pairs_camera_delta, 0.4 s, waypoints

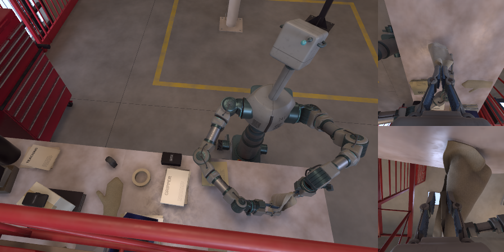R 468 449 1265, 96 20 18, 2 -74 67, 26. L 508 320 1116, 0 53 85, -12 84 -53, 2. Base. Camera 1727, -1 -54 -84

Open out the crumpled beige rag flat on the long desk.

R: position x=+0 y=+0 z=+0 | L: position x=+0 y=+0 z=+0 rotation rx=+0.0 ry=+0.0 rz=-0.1 grip=-2 | base forward=+0 left=+0 turn_left=+0.0
